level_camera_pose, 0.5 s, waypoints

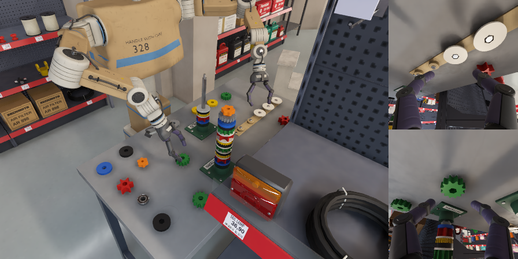R -45 694 692, 49 87 -8, 16 1 99, 69, tips 0 -43 146, 0 42 147. L 326 674 1006, 9 87 -49, 98 2 21, 74, tips 0 46 146, 0 -45 147. Base. Camera 754, 0 65 76, 100 -1 0
R489674423549587492516501599069t500500500i500500500 L582669501509587451598502521074t500500500i500500500 B500500500

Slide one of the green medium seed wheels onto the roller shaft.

R489673423549587492516501599069 L583672502510587451598501521074t500501500i500499500
